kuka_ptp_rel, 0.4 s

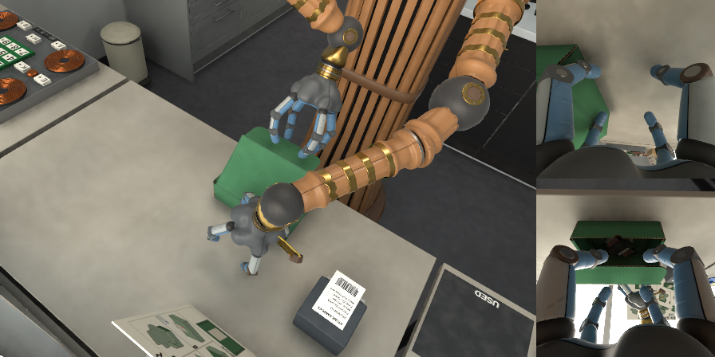R joints 14 99 -124 126 46 -74 80, 577 17 184, 52 0 -85, 60 72 36, 90, tips 0 -55 179, 55 0 179, -1 55 179, -55 0 179. L joints 15 64 -81 46 86 -74 -112, 816 36 47, -11 -34 -93, 73 61 -31, 120, tips 0 70 179, 70 0 179, 0 -69 179, -70 0 179. Torso joints 516. Base. Camera 1215 288 871, -56 -29 -78, -56 82 10

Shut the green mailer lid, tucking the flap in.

R: PTP_REL {A1 3.12, A2 3.06, A3 4.68, A4 -8.58, A5 21.50, A6 9.80, A7 -18.74}
R: GRIP(90.5)
L: PTP_REL {A1 0.11, A2 0.06, A3 -0.01, A4 0.23, A5 -0.01, A6 -0.09, A7 0.14}
L: GRIP(121.6)
SET_torso({t1 -1.3})
